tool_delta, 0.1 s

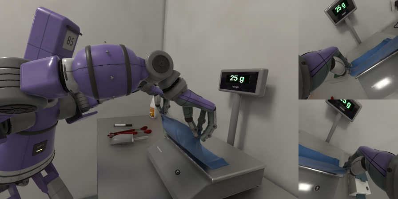R 147 158 366, 16 99 1, 98 -16 8, 0, tips 15 43 124, 26 48 125, 4 51 126, -13 47 121. L 70 169 596, 13 99 4, -94 14 -30, 0, tips 11 -44 124, 22 -48 125, 3 -51 125, -13 -47 122. Camera 1290, 1 17 98, 100 -4 0

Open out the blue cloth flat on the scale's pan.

R500500500t503522490i494488495m500493496r500500500 L500500500t506478490i497513494m501507497r500501500
